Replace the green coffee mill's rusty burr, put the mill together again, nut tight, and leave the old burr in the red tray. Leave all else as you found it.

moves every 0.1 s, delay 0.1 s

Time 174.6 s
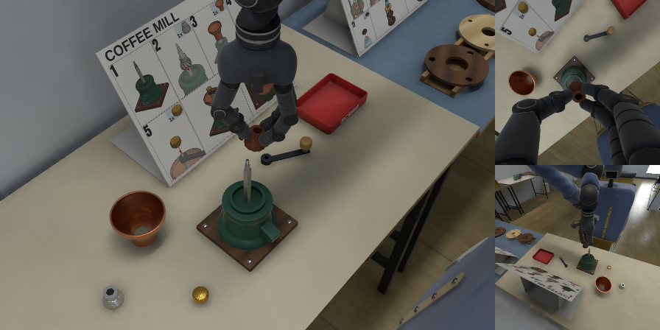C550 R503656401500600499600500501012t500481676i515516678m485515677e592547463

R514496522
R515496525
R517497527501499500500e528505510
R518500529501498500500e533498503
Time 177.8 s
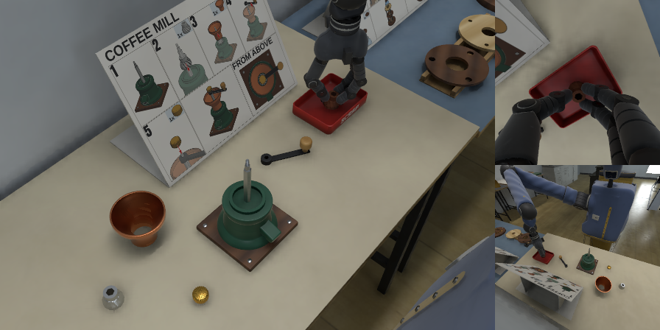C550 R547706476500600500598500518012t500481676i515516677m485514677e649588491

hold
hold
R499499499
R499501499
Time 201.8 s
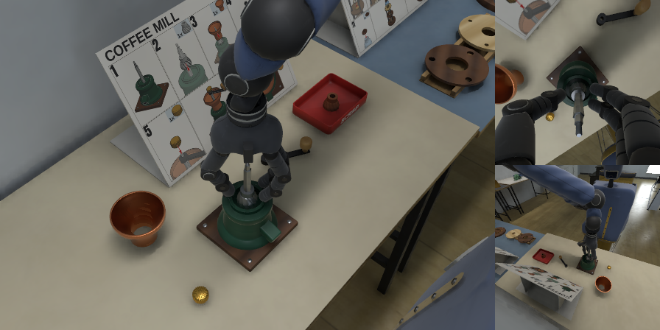C550 R499684394500600500600500506043t500466676i515532678m485532678e571560466

R500479498t500475500i500525500m500525500
R499476498t500473500i500527500m500527500e512488495
R499472498t500481500i500520500m500520500e514485493
R499467498500499500500
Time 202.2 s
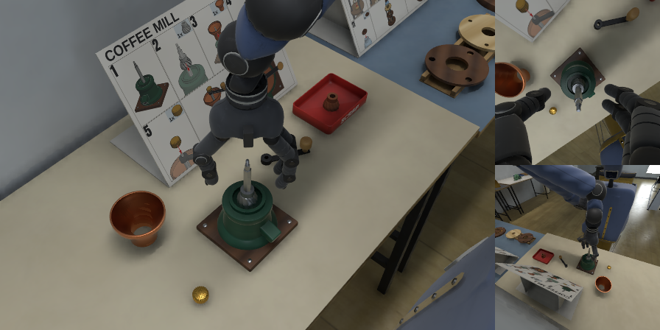C550 R499675394500600500600500506103t500436677i515562679m485562679e576556464

R499465499
R499464499500498500500
R494464498500497500500e512483488
R480474496500497499500
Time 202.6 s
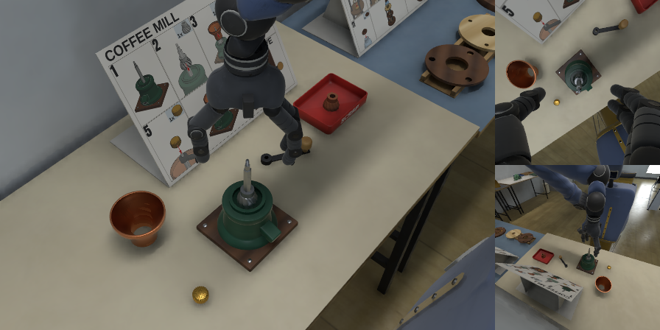C550 R498662394499600500600501508115t500431677i515569678m485568678e583549461

R466485495501497499500
R457494494501497500500
R455498494500497500500
R457500494500496500500
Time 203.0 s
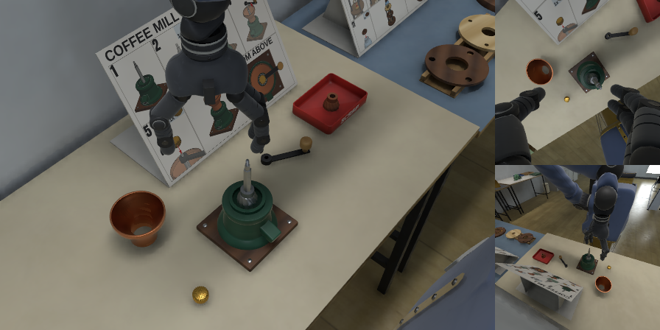C550 R483654392500600500599500513116t500430677i515569678m485569678e575544453

R458501494501496501500e469501481
R458504493501497502500e469503482
R459510493500497501500e468508485
R463520495500497501500
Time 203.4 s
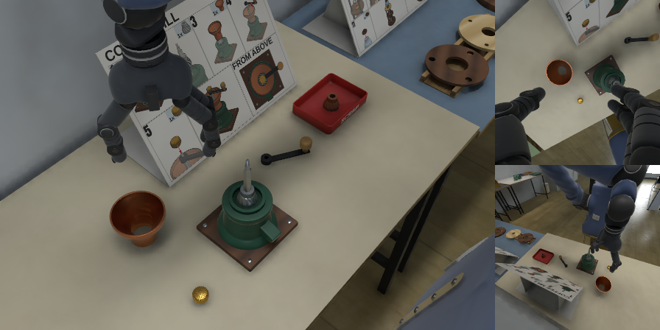C550 R464655390501600500598499519116t500430677i515569678m485569678e561545444

R468529497501497501500
R477535497501497501500
R485539496500497502500
R493538498500497502500
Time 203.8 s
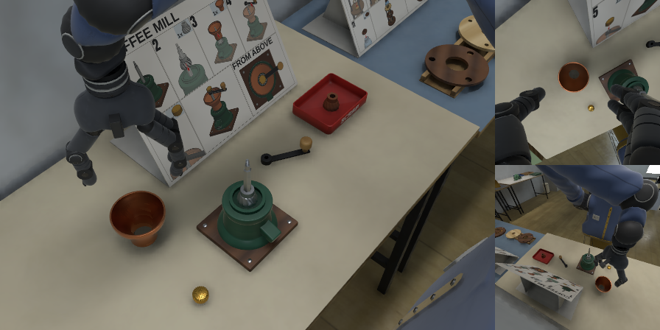C550 R452669389501600500597499523116t500430677i515569678m485569678e547552440

R497537500500497501500e486519507
R499533499
R500530499
R500526499
